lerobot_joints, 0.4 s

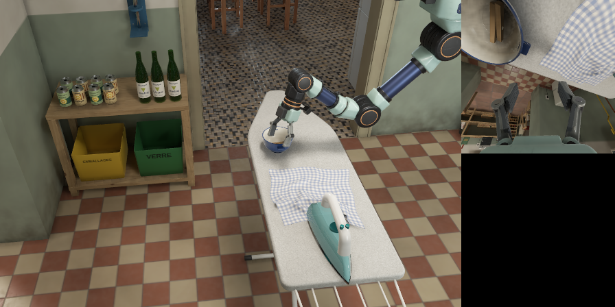R joints 2 37 92 10 -109 -21, 579 13 1007, 34 14 -93, -40 92 0, 73. Torso joints 604. Base. Camera 1014 1285 1985, -15 -77 -62, -98 21 -2
{"j1.pos": 2.3, "j2.pos": 36.6, "j3.pos": 91.9, "j4.pos": 9.6, "j5.pos": -108.6, "j6.pos": -21.2, "grip.pos": 76, "t1.pos": 603.9, "forward.pos": 0.0, "left.pos": 0.0, "turn_left.pos": 0.0}

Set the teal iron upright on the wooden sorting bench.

{"j1.pos": -6.7, "j2.pos": 42.9, "j3.pos": 83.7, "j4.pos": 11.9, "j5.pos": -107.7, "j6.pos": -26.6, "grip.pos": 76, "t1.pos": 603.9, "forward.pos": 0.1, "left.pos": 0.0, "turn_left.pos": 0.0}
